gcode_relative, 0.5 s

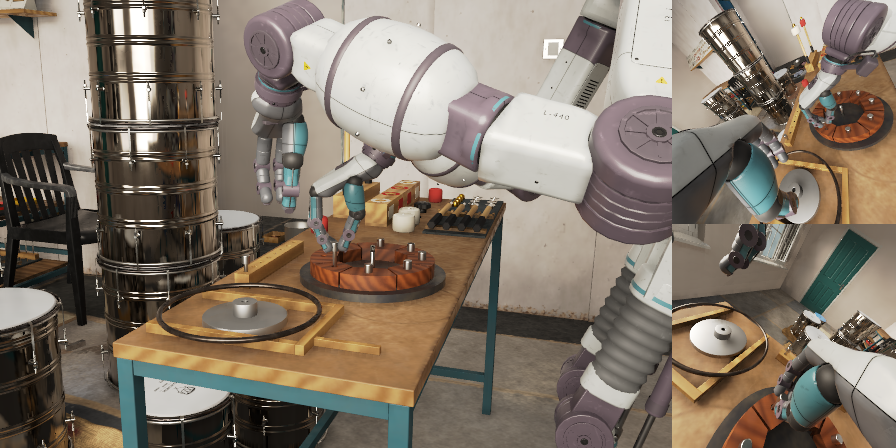R 516 183 92, 1 1 -100, 99 17 1, 3, tips 21 44 153, 33 71 155, 9 66 154. L 520 401 215, 0 0 -100, -64 76 0, 50, tips 21 -23 153, 29 -93 154, 6 -93 154. Camera 103 1283 390, 34 -91 -22, -94 -35 1

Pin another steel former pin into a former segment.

T1 G91 G1 X1.1 Y-0.1 Z-17.7 A0.0 B0.0 C0.0 S0.0
T1 M100 (index) 0.8 -1.0 -0.9
T2 G91 G1 X0.0 Y0.0 Z0.0 A0.0 B0.0 C0.0 S50.1
